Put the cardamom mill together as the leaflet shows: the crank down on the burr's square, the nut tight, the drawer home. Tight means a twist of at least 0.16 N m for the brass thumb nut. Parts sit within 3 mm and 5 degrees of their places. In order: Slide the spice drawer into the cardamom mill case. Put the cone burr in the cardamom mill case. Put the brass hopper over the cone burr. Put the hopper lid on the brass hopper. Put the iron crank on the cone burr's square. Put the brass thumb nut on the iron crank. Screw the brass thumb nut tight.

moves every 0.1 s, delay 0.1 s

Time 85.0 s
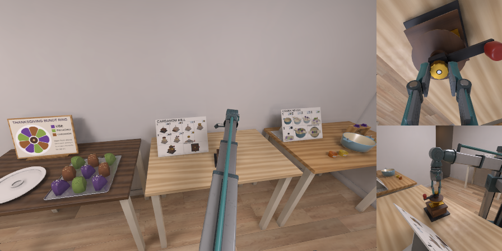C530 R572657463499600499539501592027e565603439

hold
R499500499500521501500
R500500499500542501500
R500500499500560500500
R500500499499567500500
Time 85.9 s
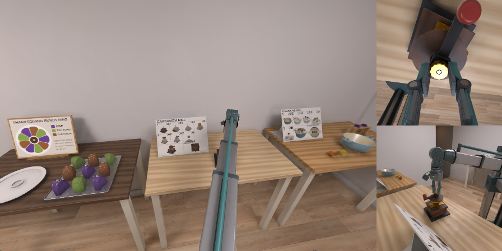C530 R571658463499600500598501518027e565603440

R501500500500569500500
R501500500500569500500
R502500500500569500500
R502501500500567500500
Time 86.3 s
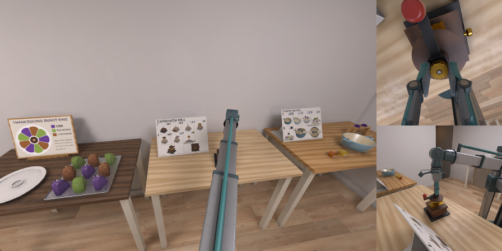C530 R571658464499600501584501445026e565603440

R502501500500558500500
R502500500500548500500
R503500500500541500500
R503500499500537500500
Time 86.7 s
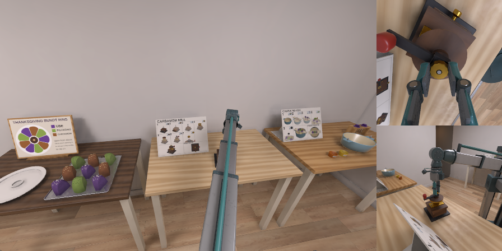C530 R572658464500600501536501407026e565603440

R503500499500536499500
R502500499499535499500
R502500499499535499500
R502500499499534499500
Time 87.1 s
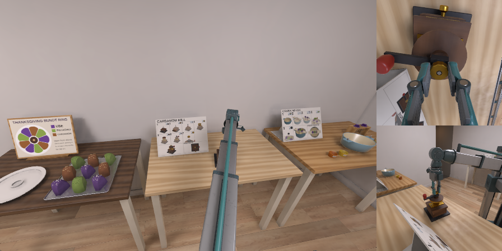C530 R572658464500600501497501400025e565603440

R502500498499534499500
R501500498499533500500
R501500498499528500500
R500500500500495500500
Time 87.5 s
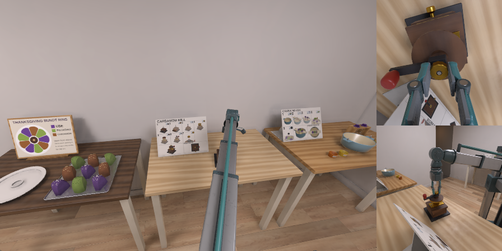C530 R573658464501600501466501406025e565603440

hold
hold
hold
hold
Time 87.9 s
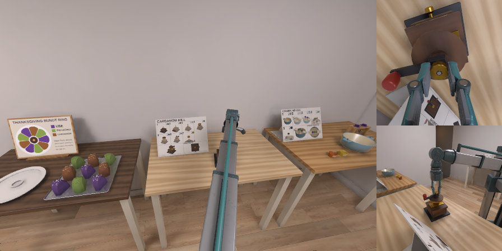C530 R572658464500600501468501405025e565603440

R500500500500510500500
R500500500500520500500
R500500500500521500500
hold
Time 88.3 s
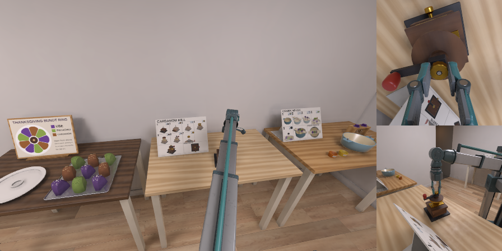C530 R573658464501600501459501409025e565603440

hold
R500500500500503500500
hold
hold
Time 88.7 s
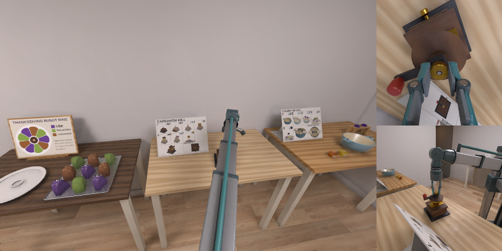C530 R573658464501600501452501412025e565603440

R500500500500501500525
hold
hold
hold
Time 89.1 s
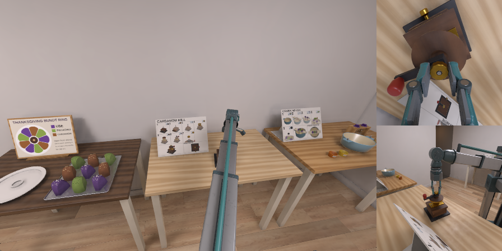C530 R573658464501600501451501413037e565603440

hold
hold
R500494499
R500483499
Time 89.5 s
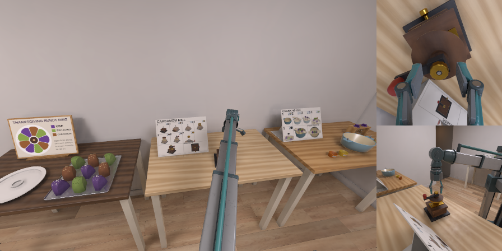C530 R573658464501600501451501413050e565603440

R498471490
R493460473
R488457456
R484459444
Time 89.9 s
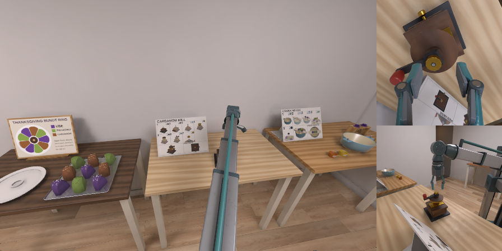C530 R571647458501600501451501413050e564594433

R484466444
R487475453
R491484467
R495492482
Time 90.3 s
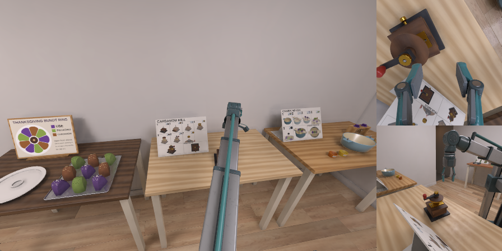C530 R567637442501600501451502413050e559586418

hold
hold
hold
hold
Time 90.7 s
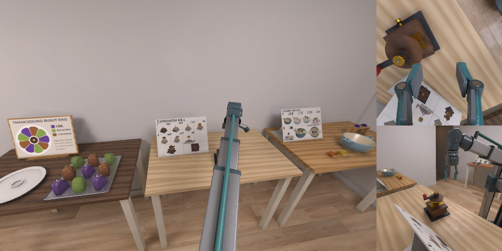C530 R566636440501600501451501413050e559586416

hold
hold
hold
hold
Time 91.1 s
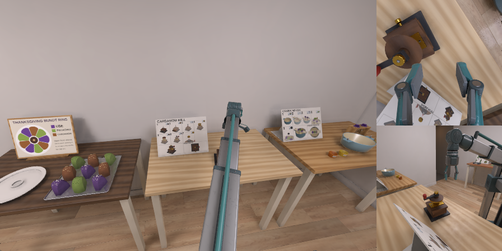C530 R566636440501600501451501413050e559586416

hold
hold
hold
hold
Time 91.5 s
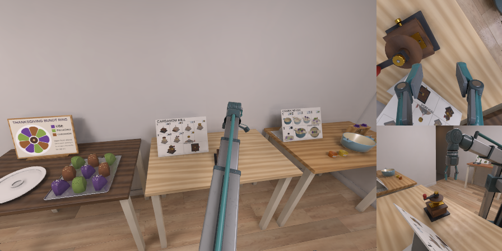C530 R566636440501600501451501413050e559586416

done
